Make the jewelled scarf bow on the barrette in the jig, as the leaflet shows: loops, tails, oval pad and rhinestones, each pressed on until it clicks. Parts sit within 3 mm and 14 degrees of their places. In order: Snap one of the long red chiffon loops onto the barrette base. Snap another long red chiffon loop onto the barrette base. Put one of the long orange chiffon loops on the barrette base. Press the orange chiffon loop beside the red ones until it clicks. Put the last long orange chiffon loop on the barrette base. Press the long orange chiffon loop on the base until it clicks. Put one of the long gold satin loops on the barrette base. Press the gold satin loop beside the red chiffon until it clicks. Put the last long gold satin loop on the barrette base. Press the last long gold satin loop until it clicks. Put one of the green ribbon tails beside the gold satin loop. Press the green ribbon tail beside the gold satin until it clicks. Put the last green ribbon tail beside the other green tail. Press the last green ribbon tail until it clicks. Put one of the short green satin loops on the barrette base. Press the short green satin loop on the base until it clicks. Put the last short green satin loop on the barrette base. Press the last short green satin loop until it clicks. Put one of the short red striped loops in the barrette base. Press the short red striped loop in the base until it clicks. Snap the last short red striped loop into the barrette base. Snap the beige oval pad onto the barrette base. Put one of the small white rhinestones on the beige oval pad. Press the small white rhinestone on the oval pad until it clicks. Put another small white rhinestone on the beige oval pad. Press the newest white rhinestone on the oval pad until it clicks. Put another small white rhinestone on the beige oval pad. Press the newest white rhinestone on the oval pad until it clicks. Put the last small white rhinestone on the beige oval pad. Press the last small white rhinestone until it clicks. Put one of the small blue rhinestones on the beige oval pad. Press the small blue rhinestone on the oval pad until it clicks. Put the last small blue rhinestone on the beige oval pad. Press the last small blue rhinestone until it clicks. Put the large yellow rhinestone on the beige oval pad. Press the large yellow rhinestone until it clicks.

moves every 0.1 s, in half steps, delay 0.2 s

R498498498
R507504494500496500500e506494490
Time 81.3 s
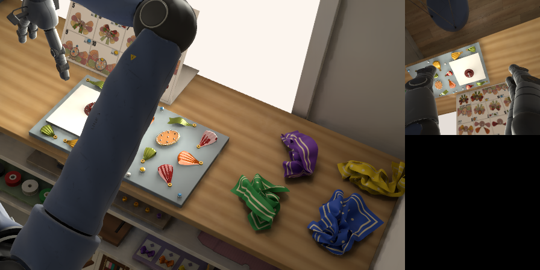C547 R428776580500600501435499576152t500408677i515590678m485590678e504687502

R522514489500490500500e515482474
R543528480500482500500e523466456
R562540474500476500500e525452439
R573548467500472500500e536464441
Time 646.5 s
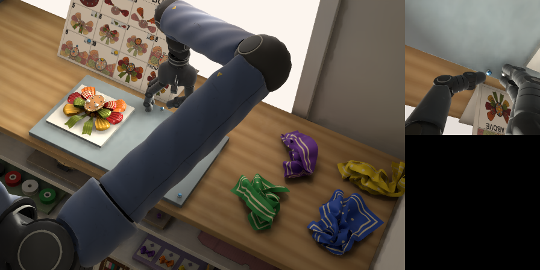C547 R513841604499600500401499515038t500515659i515575678m485575678e553713510

hold
hold
hold
hold
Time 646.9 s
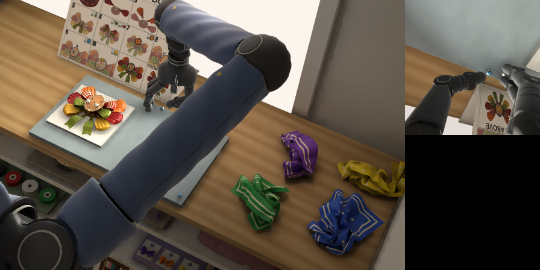C547 R513841604499600500401499515038t500515659i515575679m485575677e553713510

hold
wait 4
R498496498
R498494498
R498492500
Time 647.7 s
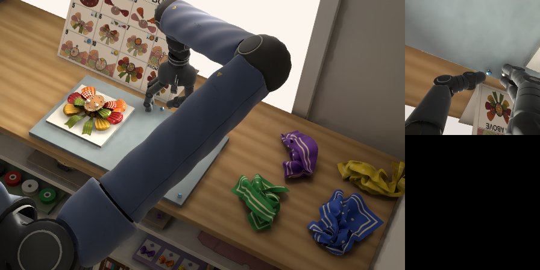C547 R513841604499600500401499515038t500515660i515575679m485575677e553713510

R498490500
R498488498
R498488498
R496490499
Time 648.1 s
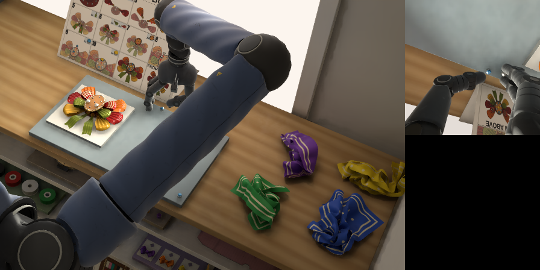C547 R513839604499600500401499515037t500515660i515574679m485575677e553712510

hold
hold
hold
hold
R498496498
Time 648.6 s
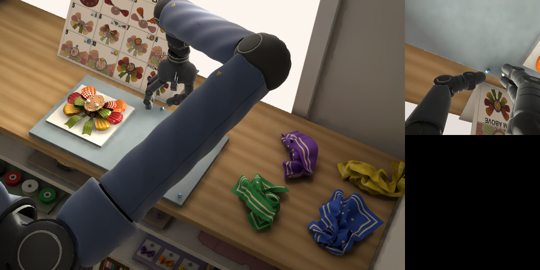C547 R513838604499600500401499515037t500515660i515574679m485575677e553711509

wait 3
R498484498500496500500
R496470499500492500500
R488454501500484500500e485472495
R478446503500478500500
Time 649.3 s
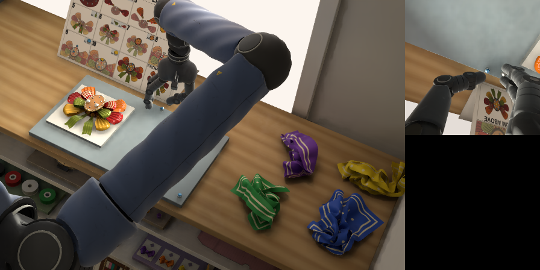C547 R513835604499600500401499513037t500515660i515574679m485575677e552710508

R464456504500476498500
R454474506500474498500
R448490507500472500500
R449496509500472500500i500502498m500498501
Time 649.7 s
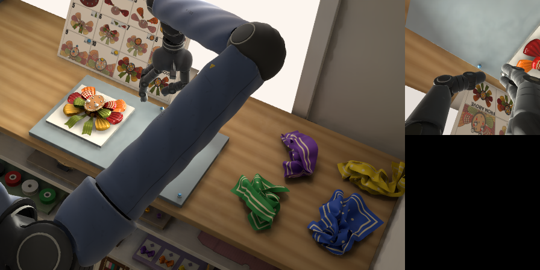C547 R506827605500600500400500495037t500515660i515574679m485575677e547703509

R447496510500472500500m500498502e469492525
R445496510500472500500m500498502
R444494508500472500500m500498501
R444494508500472502500i500500501
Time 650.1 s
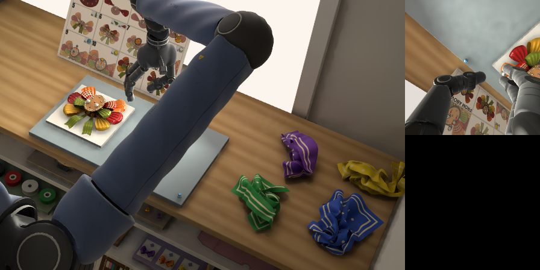C547 R496827607500600500403500474038t500515660i515576677m485574679e540701514

R445494510500472500500i500499501m500500499
R447496510500474500500m500501499e465492526
R444496508500474500500m500502499
R446496506500472500500i500499500
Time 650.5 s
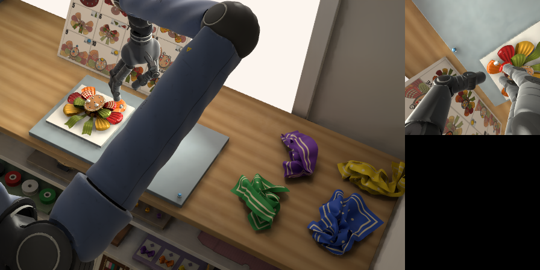C547 R484826609500600500411500455037t500515660i515576678m485573679e533699519

R452502507500476500500
R465506508500482502500
R478510503500488502500
R488510501502492500500
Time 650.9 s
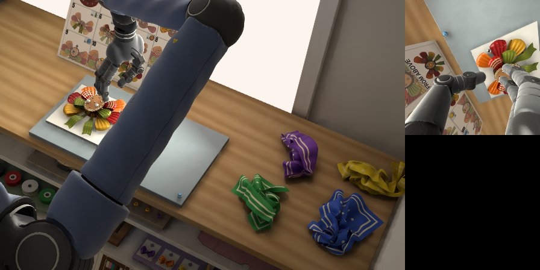C547 R475827611499600499420499440037t500515660i515575678m485574678e527698523

R494506499
hold
R498498498
hold
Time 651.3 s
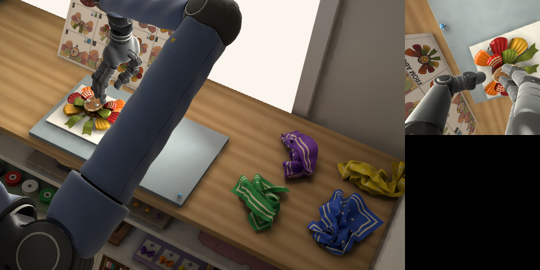C547 R473829611500600500423500437037t500515660i515575678m485574678e527698524

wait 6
R502480498
R505466495498504500500
R518472488498518502500e516494482
R531488481497530505500
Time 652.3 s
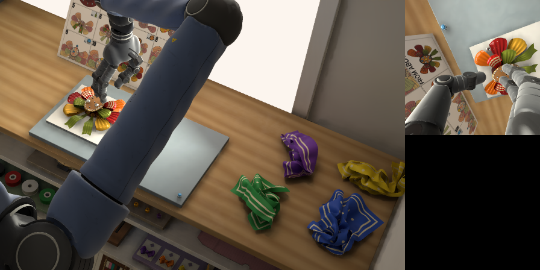C547 R474825611499600500422499438037t500515660i515575678m485574678e527697522

R540500477497534505500
R540506477497536505500
R536508476497536507500
R532510477497536507500
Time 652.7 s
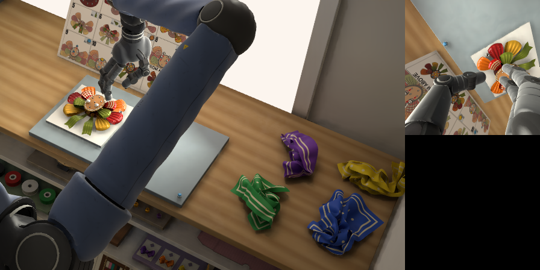C547 R482825606495600499409495458037t500515660i515575678m485574678e536699517

R534512476497534505500
R536514476497534505500e547526473
R536516476499536506500
R536518476499536506500
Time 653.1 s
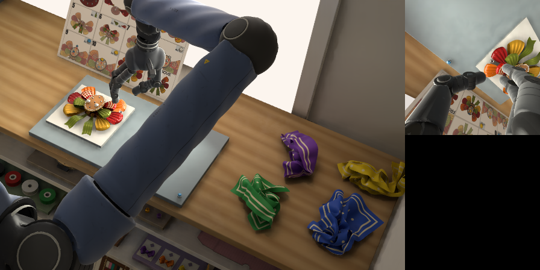C547 R490828602490600499402490484037t500515660i515575678m485574678e548705510

R530516479499530504500
R523510483499524504500
R513506487500516502500
R508504492500510502500
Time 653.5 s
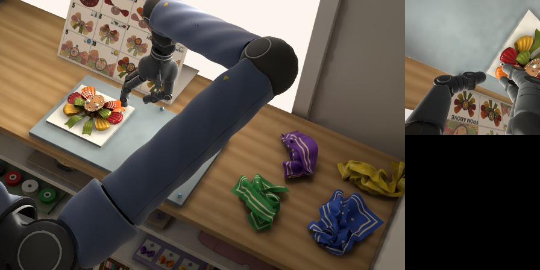C547 R497832597486599501401486507037t500515660i515575678m485574678e557711504

hold
R498500498500502500500
hold
hold
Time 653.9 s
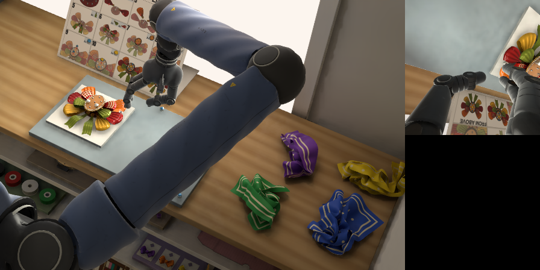C547 R498833596486599502402485512037t500515660i515575678m485574678e559712502

hold
Ri500498502m500493502
Rm500493502
Ri500498502m500493501
Ri500499501m500493501
Ri500501501m500493501
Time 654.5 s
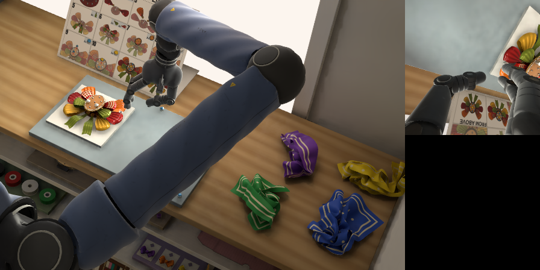C547 R498833596486599502402485512034t500515660i515573680m485569680e559713502

Rm500493501
Ri500502500m500493501
Ri500503500m500493501
Rm500493501
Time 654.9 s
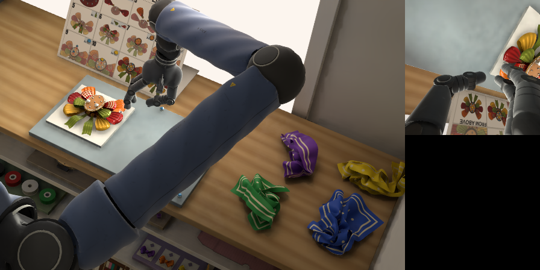C547 R498833596486599502402485512030t500515660i515574681m485561681e559713502

Ri500503500m500493500
Ri500503500m500493500
Ri500503500m500494500
Ri500503500m500495500
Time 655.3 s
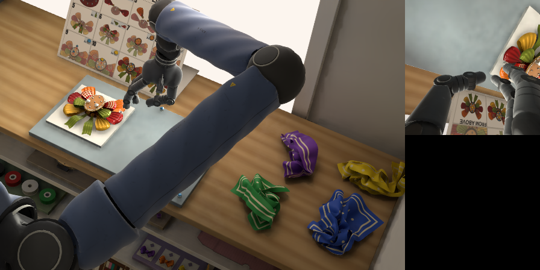C547 R498833596486599502402485512028t500515660i515578680m485553681e559713502

Ri500503500
Ri500504499m500498499
Rt500500499i500504499
Rt500501498i500504499m500498499
Rt500501497m500498499
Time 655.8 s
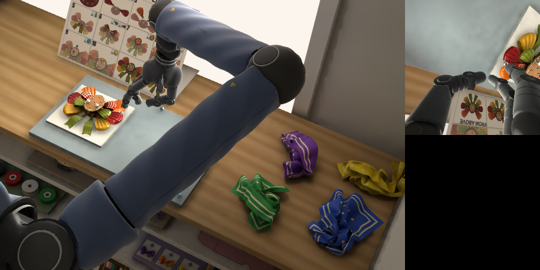C547 R498833596486599502402485512028t500515659i515584680m485547681e559713502

Rt500501498i500503499m500498499
Ri500503499m500498499
Rm500498499
Rt500500501m500498499
Rt500500499i500502500m500498499
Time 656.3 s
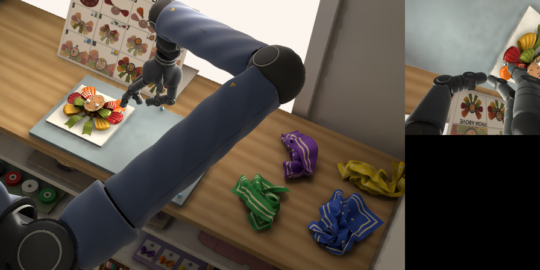C547 R498833596486599502402485512027t500516656i515588679m485544679e559713502

Rt500499500m500498499
Rt500498500i500501500
Rt500499500
Rt500500499
R498498500t500503496
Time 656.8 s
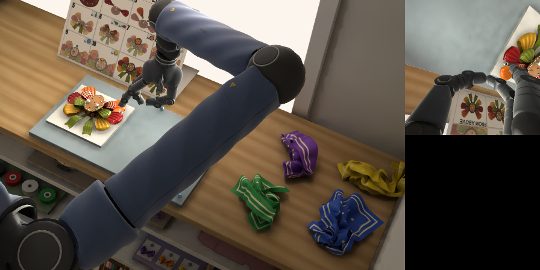C547 R498833596486599502402485512028t500515656i515590678m485541678e559713502

R498502500t500502499
R496506501t500500501e495502507
R497512503
R497514503
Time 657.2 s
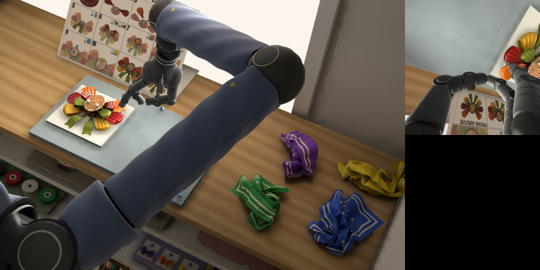C547 R498834596486599502402486512026t500517655i515590678m485541678e559712503

R496516501
R498512498t500500497
R498506498t500499498
R498502498t500499498
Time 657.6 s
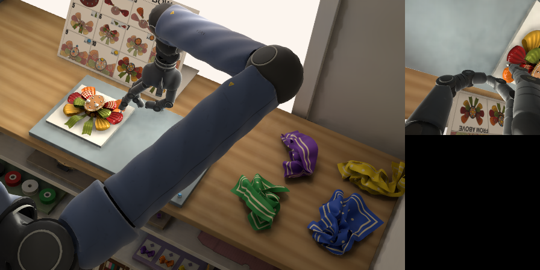C547 R498837597486599502402485512027t500516655i515590678m485541678e559714504

R496500501t500501496
Rt500501501
Rt500500504
Rt500499504
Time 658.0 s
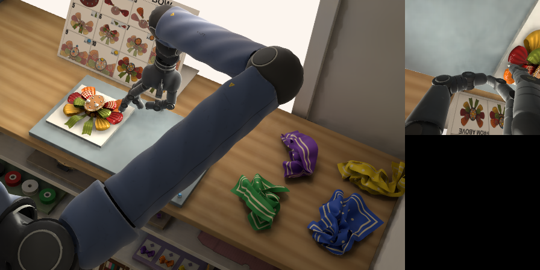C547 R498838597486599502402485512026t500517652i515590678m485541678e559715504

hold
hold
Rt500502496
Rt500501496
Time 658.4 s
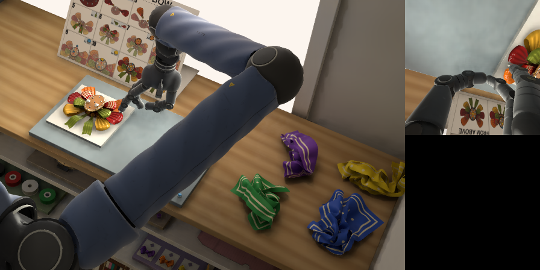C547 R498838597486599502402485512027t500516656i515590678m485541678e559715504

Rt500502496
Rt500500501
Rt500499503
Rt500499502
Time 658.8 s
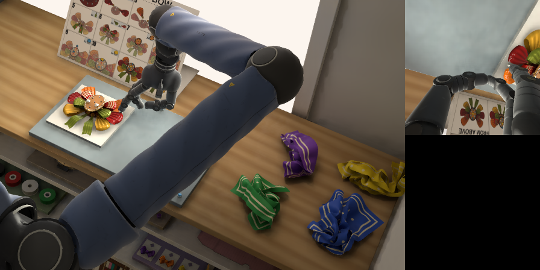C547 R498838597486599502402485512025t500518652i515590678m485541678e559715504

Rt500500497
Rt500499498
Rt500499498
R500498498t500500497
hold
R500500498t500502496
